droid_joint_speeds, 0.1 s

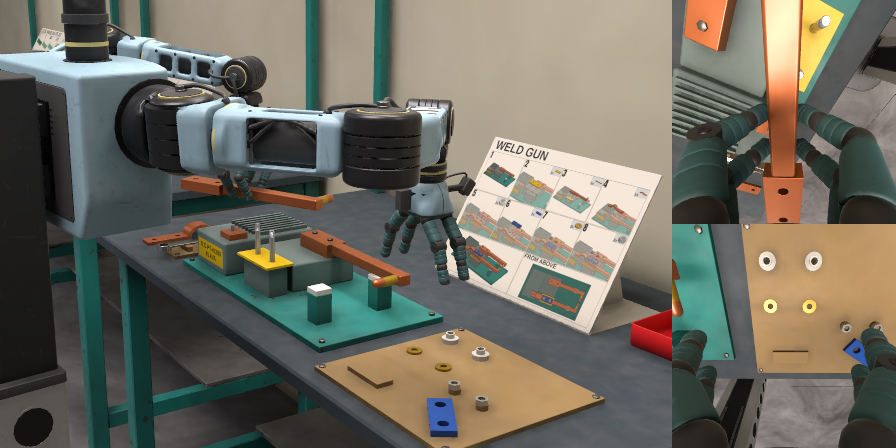R joints 94 70 -96 111 -90 86 -44, 445 -305 157, 0 1 -100, -10 -99 -1, 112, tips 19 -73 127, 19 73 127, -19 73 127, -19 -73 127. L joints 103 50 -104 112 -84 84 -102, 441 179 178, 0 1 -100, -96 -30 0, 17, tips 19 16 130, 19 -18 131, -19 -17 131, -19 16 131. Torso joints 766. Base. Camera -527 -1288 611, 61 75 -27, 78 -63 1

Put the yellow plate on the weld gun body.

[-0.18, 0.01, -0.13, -0.12, -0.13, -0.27, -0.12, 0.00, 0.000, 0.000, 0.000, 0.000, 0.000, 0.000, 0.000, 0.000, 0.000, 0.000, 0.000, 0.000, -0.08, -0.72, 0.08, -0.24, 0.05, -0.06, -0.18, 0.98, 0.000, 0.000, 0.000, 0.000, 0.000, 0.000, 0.000, 0.000, 0.000, 0.000, 0.000, 0.000, 0.004, 0.000, 0.000, 0.00]
